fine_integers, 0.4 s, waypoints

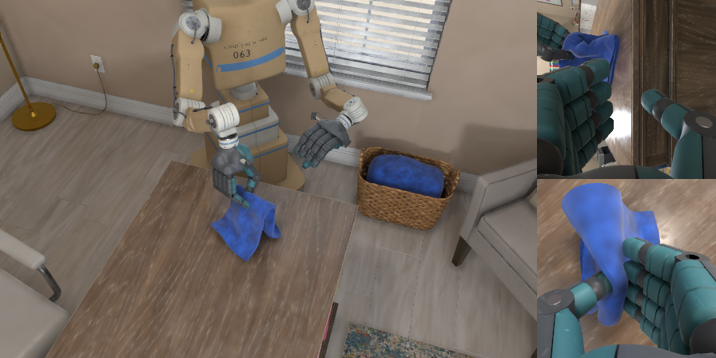R 749 -349 926, 39 -1 -92, 11 -99 6, 5, tips 0 -25 179, 43 6 183, 14 6 183, -14 6 183, -43 6 183. L 622 -25 835, 27 -91 -31, -26 25 -93, 37, tips 0 33 180, 43 -30 183, 14 -30 183, -14 -30 183, -43 -30 183. Camera 1728 -751 2145, -61 31 -73, 45 89 0
74923,-34939,92607,30365,1822,6118,483,0,-2459,17867,4273,602,18295,1424,608,18297,-1424,608,18297,-4273,597,18293,62154,-2517,83494,-5804,24277,-17990,3700,0,3306,18014,4273,-2975,18331,1424,-2975,18331,-1424,-2975,18332,-4273,-2974,18332

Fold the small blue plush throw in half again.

76979,-32652,95179,31163,-1474,8795,0,0,-358,17025,4273,-246,17934,1424,-246,17934,-1424,-245,17934,-4273,-246,17934,62167,-2534,83474,-5800,24272,-17979,3664,0,3257,17999,4273,-2961,18327,1424,-3093,18327,-1424,-3093,18327,-4273,-2960,18327
